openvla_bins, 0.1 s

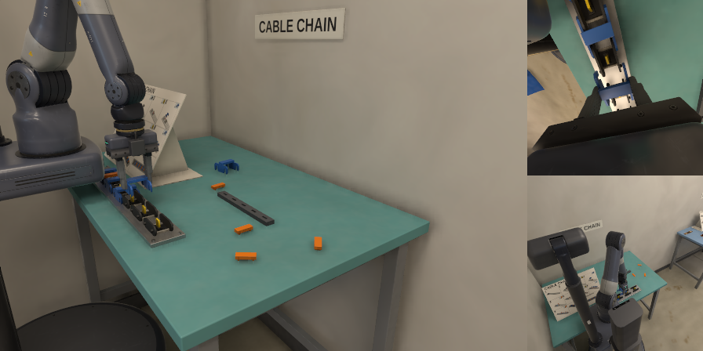R -314 14 945, 0 94 34, 80 -20 56, 51. Base. Camera 414, 1 -94 -33

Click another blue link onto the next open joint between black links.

127 131 129 128 128 128 95 128 128 128
